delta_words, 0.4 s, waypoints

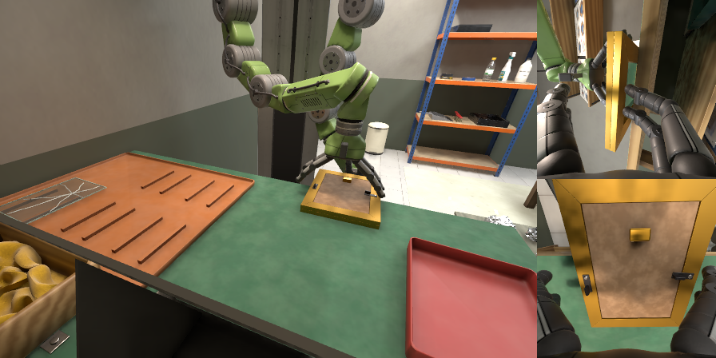R 190 314 587, 0 100 0, 93 0 -36, 126, tips 18 -100 128, 18 101 129, -18 102 129, -18 -102 129. L 246 349 685, -48 -34 -81, -17 94 -30, 73, tips 18 4 145, 18 -85 142, -18 -90 139, -18 2 145. Base. Camera 340, 1 45 90, 100 -2 0

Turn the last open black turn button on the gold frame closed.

R right 31 down 5 near 10 tipaway 0t500499499i500500499m500500500r500500499 L right 0t500500500i500500500m500499501r500500499 B500500500
